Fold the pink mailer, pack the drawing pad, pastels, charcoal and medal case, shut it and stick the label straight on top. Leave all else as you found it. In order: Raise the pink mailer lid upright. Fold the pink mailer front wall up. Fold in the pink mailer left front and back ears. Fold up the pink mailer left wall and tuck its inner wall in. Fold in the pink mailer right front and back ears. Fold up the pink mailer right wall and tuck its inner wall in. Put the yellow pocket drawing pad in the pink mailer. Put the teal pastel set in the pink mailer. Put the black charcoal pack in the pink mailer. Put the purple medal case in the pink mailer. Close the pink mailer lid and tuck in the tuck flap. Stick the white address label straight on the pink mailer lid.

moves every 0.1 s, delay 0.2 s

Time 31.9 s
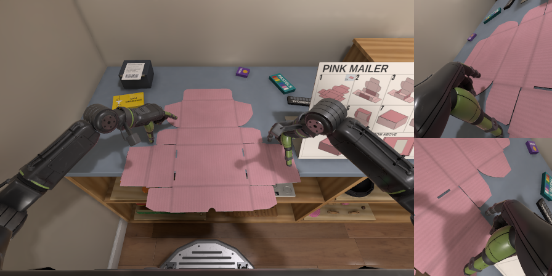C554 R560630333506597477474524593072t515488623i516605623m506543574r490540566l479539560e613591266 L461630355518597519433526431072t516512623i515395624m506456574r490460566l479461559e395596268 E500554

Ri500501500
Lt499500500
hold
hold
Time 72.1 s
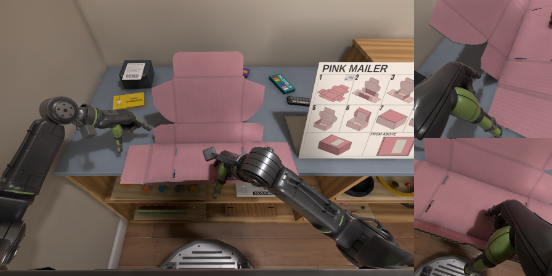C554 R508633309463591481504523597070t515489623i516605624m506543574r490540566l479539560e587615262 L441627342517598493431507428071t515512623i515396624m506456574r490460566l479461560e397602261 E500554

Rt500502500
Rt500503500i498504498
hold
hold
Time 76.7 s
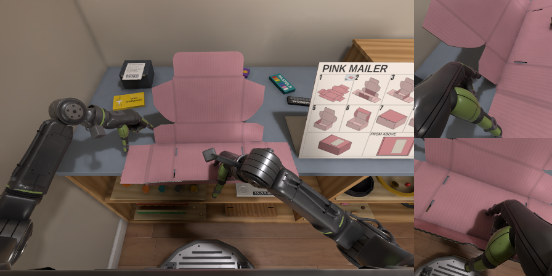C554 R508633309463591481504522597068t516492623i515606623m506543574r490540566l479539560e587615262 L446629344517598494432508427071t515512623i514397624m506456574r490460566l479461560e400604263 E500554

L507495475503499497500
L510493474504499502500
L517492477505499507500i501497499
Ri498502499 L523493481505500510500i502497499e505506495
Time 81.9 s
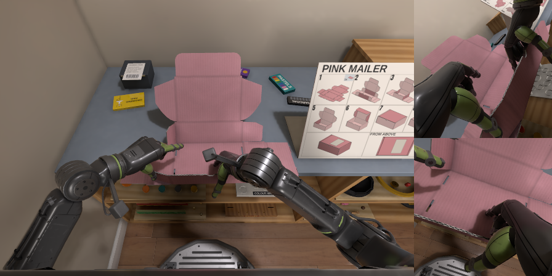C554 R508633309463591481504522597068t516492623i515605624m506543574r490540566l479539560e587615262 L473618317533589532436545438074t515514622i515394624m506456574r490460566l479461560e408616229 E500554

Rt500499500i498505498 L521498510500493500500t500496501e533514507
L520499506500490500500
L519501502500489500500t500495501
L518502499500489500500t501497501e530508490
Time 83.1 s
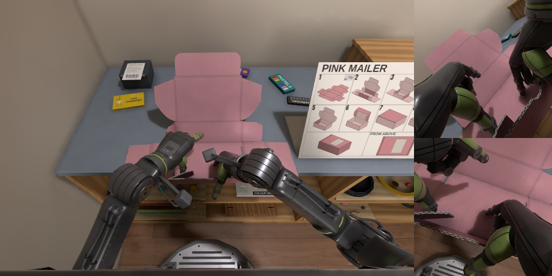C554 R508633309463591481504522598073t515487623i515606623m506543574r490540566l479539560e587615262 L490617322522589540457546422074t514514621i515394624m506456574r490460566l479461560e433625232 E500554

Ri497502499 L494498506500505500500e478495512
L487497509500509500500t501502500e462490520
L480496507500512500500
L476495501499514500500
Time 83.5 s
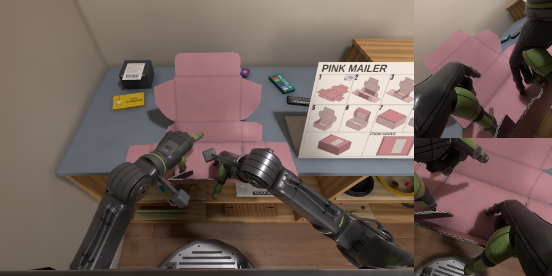C554 R508633309463591481504522598072t515488623i515606623m506543574r490540566l479539560e587615262 L489617323524589539454546424075t515515621i515394624m506456574r490460566l479461560e429624234 E500554

L474495494499512500500t500498501
Rt501500500 L476496490500509500500t499497502
L487498493t499497502
Ri498502499 L496499499
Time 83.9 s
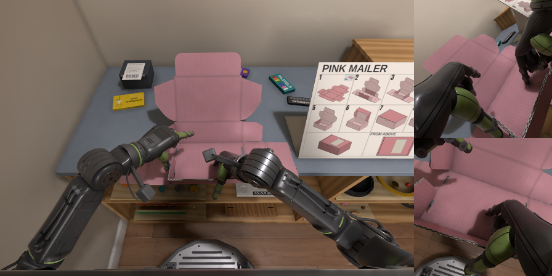C554 R508633309463591481504522598072t514488623i515606624m506543574r490540566l479539560e587615262 L479615322530589534440545434076t516516621i515394624m506456574r490460566l479461560e408616239 E500554

Lt500499500
hold
hold
hold
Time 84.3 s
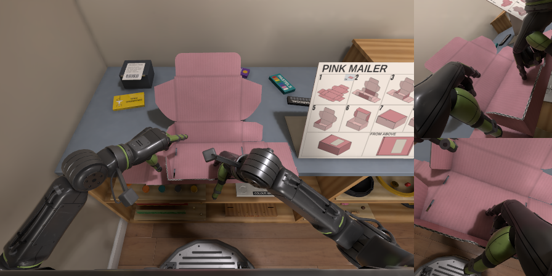C554 R508633309463591481504522598072t515488623i515606624m506543574r490540566l479539560e587615262 L476614320532589533438546436072t515512623i515394624m506456574r490460566l479461560e402612237 E500554

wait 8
L496501498495498495500
Ri498501499 L491502495491496491500
L488502494490495489500
L488501494490495489500
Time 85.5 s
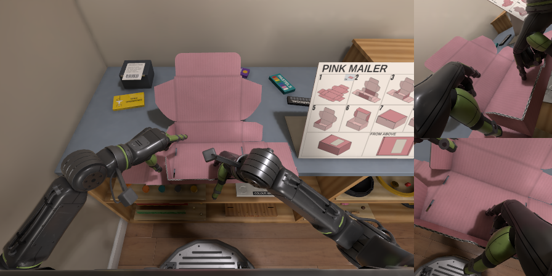C554 R508633309463591481504522598072t516488623i515606624m506543574r490540566l479539560e587615262 L475615320534589531440546434072t515512623i515394624m506456574r490460566l479461560e401612236 E500554

L489501494490495489500
L489501494490495489500
L489501494490495489500
L489500494490496490500
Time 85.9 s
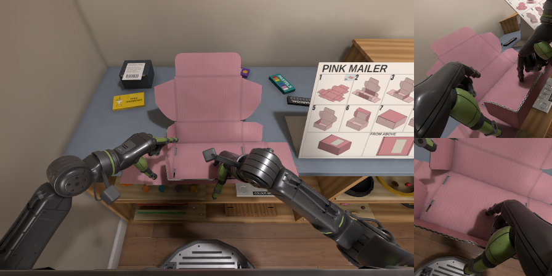C554 R508633309463591481504522598072t516488623i515606623m506543574r490540566l479539560e587615262 L471615316547586521453544423072t515512623i515394624m506456574r490460566l479461560e398610229 E500554

L489500494490496490500
L489501494490495489500e500497484
Ri498500499 L491504490489494489500e503498479
Rt499500500i498499500 L494507486488494488500e504496476
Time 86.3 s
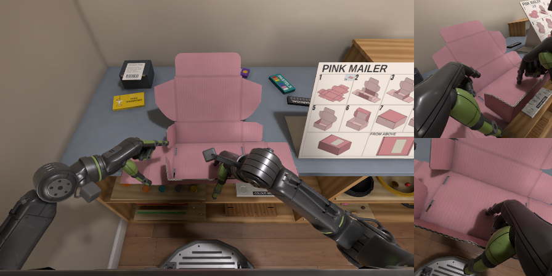C554 R508633309463591481504522598072t516488623i515606623m506543574r490540566l479539560e587615262 L466615312559580512466539414072t515512623i515394624m506456574r490460566l479461560e396606222 E500554

Ri498497501 L495508484488495488500e505495474
Ri498495501 L494509484488495488500e506495474
Ri499494502 L494509484488494487500e506494474
Ri498493502 L494509484489494488500e507494475
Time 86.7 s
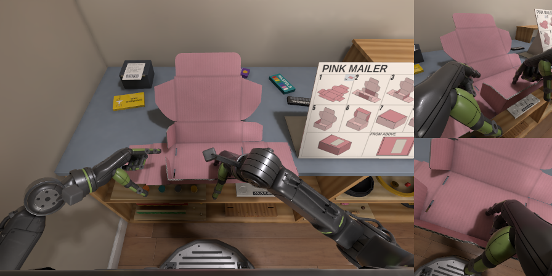C554 R508633310463591481504522598072t515488623i515606623m506543574r490540566l479539560e587615262 L463617306572569505480528406072t515512623i515394624m506456574r490460566l479461560e398605212 E500554

Ri498492502 L493509484488495488500e508494477
Ri498491502 L493508485488495487500
Ri498490503 L494507485488494488500
Ri499489502 L495507485488494488500
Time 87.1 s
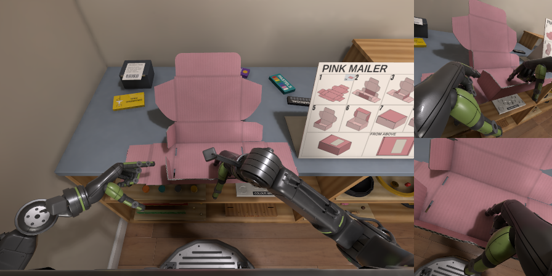C554 R508633310463591482504521598072t515487623i515604624m506543574r490540566l479539560e587615262 L460620298584554501493513401072t515512623i515394624m506456574r490460566l479461560e401603201 E500554

Rt501501499i499489502 L497509489489495488500
Rt501503500 L500511493490495489500
Rt501504500 L502512494490495489500
Rt500504502i498488503 L502512494489495489500
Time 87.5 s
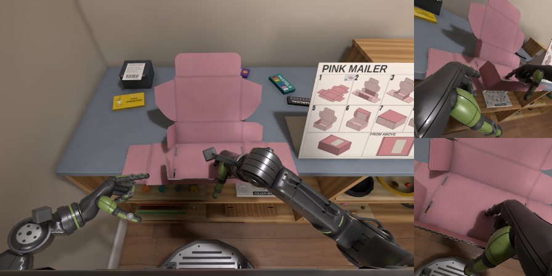C554 R508633310463591482504521598071t515488623i516603624m506543574r490540566l479539560e587615262 L458623291593537501503496400072t515512623i515394624m506456574r490460566l479461560e406600192 E500554

Rt500503501 L502512494489495489500
L501511494490495489500
L501511494490495489500
Rt499500500i498489502 L501512495490495489500
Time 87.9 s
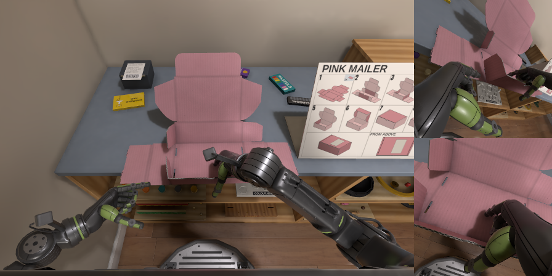C554 R508633310463591482505521598067t516491623i516603625m506543574r490540566l479539560e587615262 L459628288598521504508479403072t515512623i515394624m506456574r490460566l479461560e410601189 E500554

L503514500490495490500
L505516506491495491500
L506516508492495491500
L506515507492495492500
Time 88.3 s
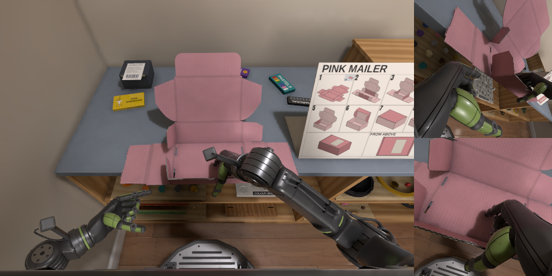C554 R508633310463591482504521598066t516492623i516602625m506543574r490540566l479539560e587615262 L459633286599505510511463408072t515512623i515394624m506456574r490460566l479461560e414602187 E500554

L503509505495497496500
hold
Ri497489502 L500500501500500500500
hold
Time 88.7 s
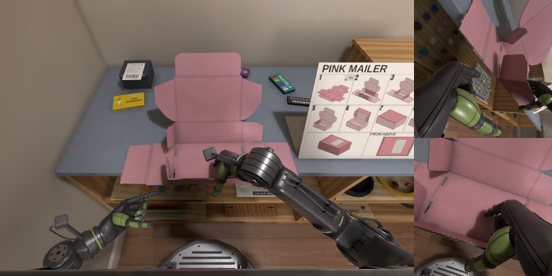C554 R508633310463591482504521598066t516492623i516602625m506543574r490540566l479539560e587615262 L461639289599495516512453413072t515512623i515394624m506456574r490460566l479461560e418605189 E500554

hold
L501499501
hold
hold
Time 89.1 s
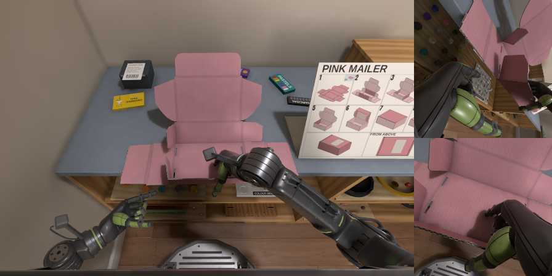C554 R508633310463591482504521598066t515492623i515602625m506543574r490540566l479539560e587615262 L461639289598495517512453413072t515512623i515394624m506456574r490460566l479461560e418606189 E500554

hold
hold
hold
hold
hold
hold
Rt501500500
hold
hold
hold
hold
Rt499500500
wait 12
Le508504499
Le523509498
Le532512499
Le535512501
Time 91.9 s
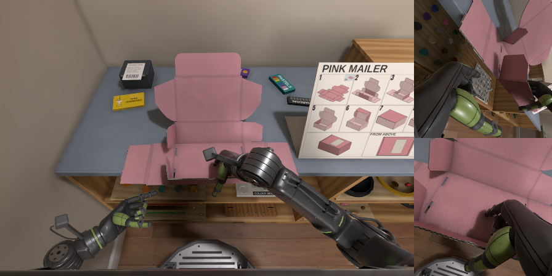C554 R508633310463591482504521598066t516492623i515602625m506543574r490540566l479539560e587615262 L461638289598495516512453413072t515512623i515394624m506456574r490460566l479461560e419606189 E500554

Le536512504
Le537511507
L500500501e536511509
Le526508508
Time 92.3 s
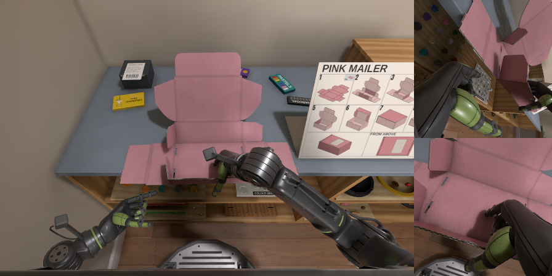C554 R508633310463591482504521598066t516492623i515602625m506543574r490540566l479539560e587615262 L461638289598495517512453413072t515512623i515394624m506456574r490460566l479461560e434611189 E500554

Ri498489502
hold
hold
hold
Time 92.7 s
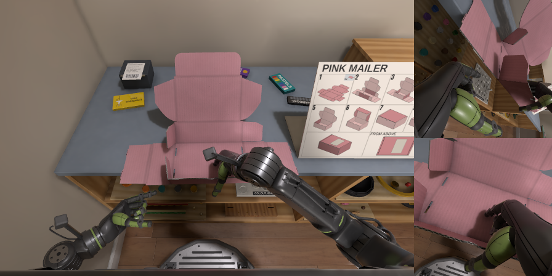C554 R508633310463591482504521598066t516492623i515602625m506543574r490540566l479539560e587615262 L461638289598495517512453413072t515512623i515394624m506456574r490460566l479461560e445614192 E500554

hold
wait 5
L500499508e491501503
L499499514e481502506
L498499516e477502508
